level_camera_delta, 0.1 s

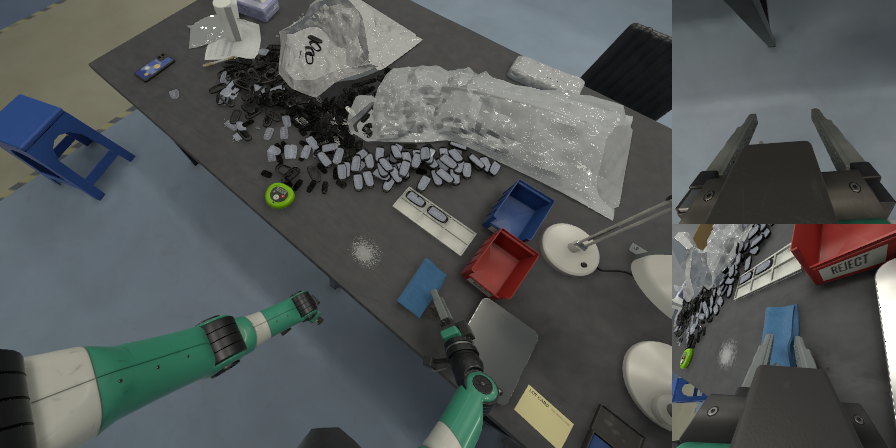R 285 751 70, 0 59 81, 61 64 -46, 30. L -86 937 44, 0 100 0, 76 0 -65, 80. Base. Camera 1543, 0 93 36, 100 0 0

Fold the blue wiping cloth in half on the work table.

R523484475499506484500 L500500500
